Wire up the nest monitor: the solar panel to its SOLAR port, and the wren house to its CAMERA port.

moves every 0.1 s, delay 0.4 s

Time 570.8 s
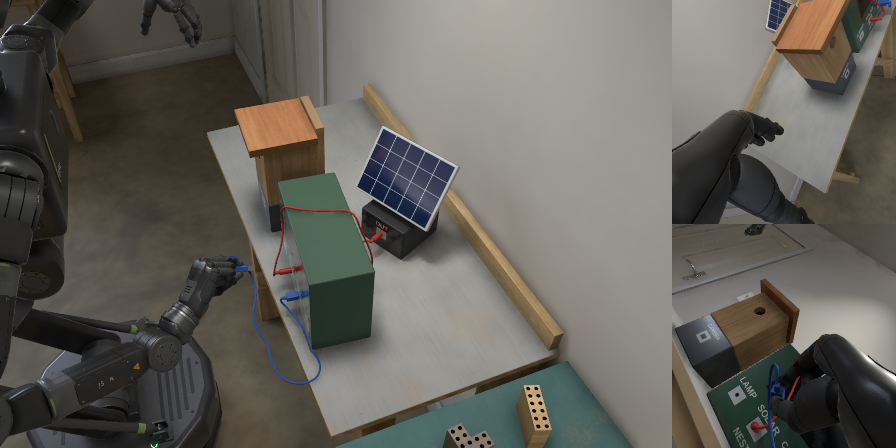C545 R447743460573536559495418557000t516537624i516557625m507545563r489543556l478542551e361723368 L402683581492600506404491525096t515512623i521394624m504394625r487393622l472396602e336678626

hold
hold
hold
hold
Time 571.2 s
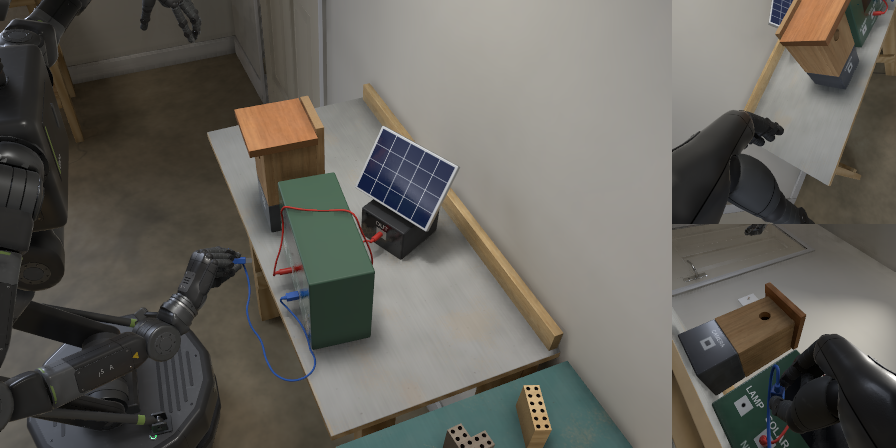C545 R446744462573536559495418557000t516537624i516557625m507545563r489543556l478542551e360723369 L402682582492599506404491525096t515512623i521394624m504394625r487393622l472396602e335678627

hold
hold
hold
R501500501
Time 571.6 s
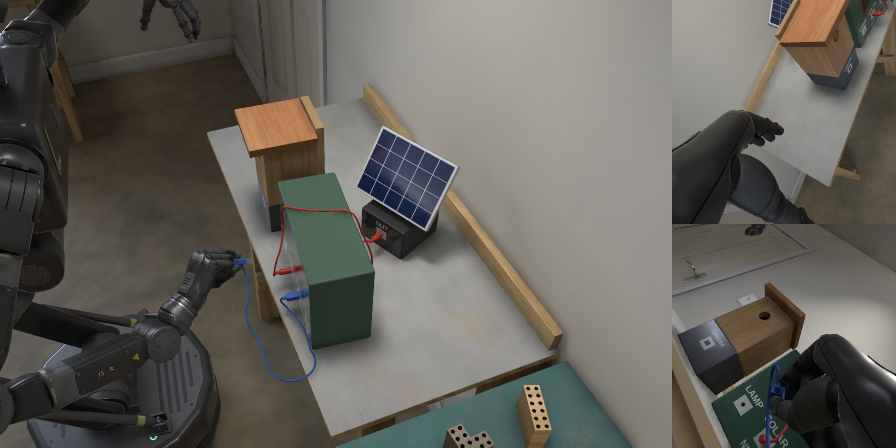C545 R446743462573536559495418557000t516537624i516557625m507545563r489543556l478542551e360723369 L402683583492599506404491525096t515512623i521394624m504394625r487393622l472396602e335678627

R500501506503499500500
R498502513507499501500
R496505520510498502500
R496506525513498502500
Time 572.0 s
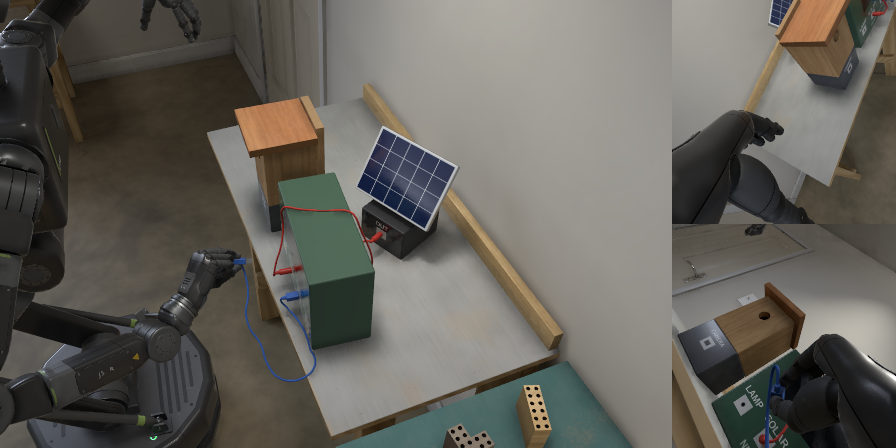C545 R446744462573536559495418557000t516537624i516557625m507545563r489543556l478542551e360723369 L402683583492599506404491525096t515512623i521394624m504394625r487393622l472396602e335678627

R496507528515498502500
R495507529515497502500
R495507528515497502500
R496506528515497502500
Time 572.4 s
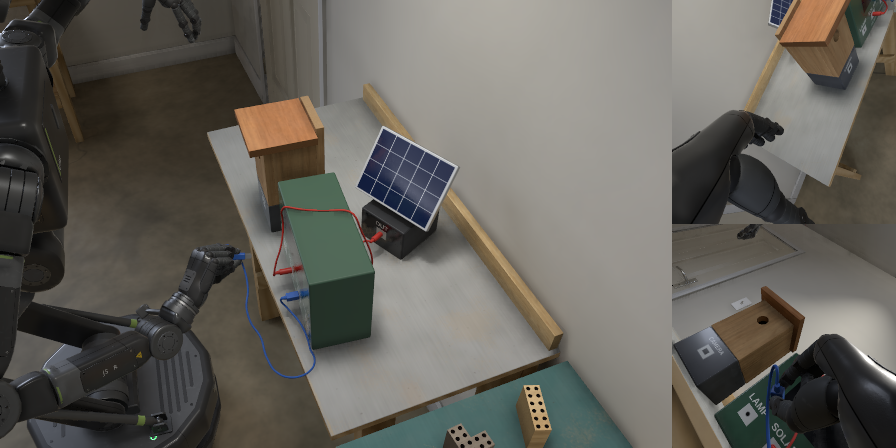C545 R445745470571529565495411545000t516536624i516557625m507545563r489543556l478542551e361731376 L402683583492599506404491525096t515512623i521394624m504394625r487393622l472396602e335678627

R496506529514497502500
R497507529513498502500
R497507531511498502500
R497507533510498502500
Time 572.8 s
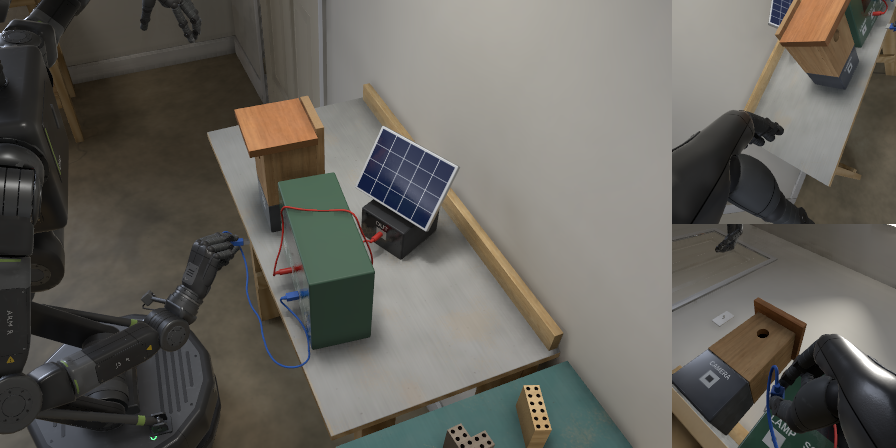C545 R443747480568517571496404527000t516536624i516557625m507545563r489543556l478542551e361743388 L402683583492599506404491525096t515512623i521394624m504394625r487393622l472396602e335678627

R498507534509498501500
R500508535508499501500
R504507534506499501500
R509506530505499501500
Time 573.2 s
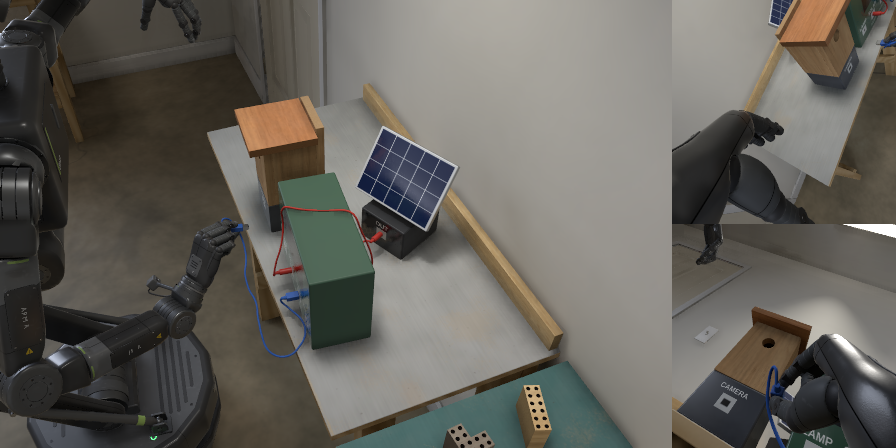C545 R441749493565505576497400509000t516537624i516557625m507545563r489543556l478542551e362752402 L402683583492599506404491525096t515512623i521394624m504394625r487393622l472396602e335678627

R512504520
R511502511
R507501504
hold
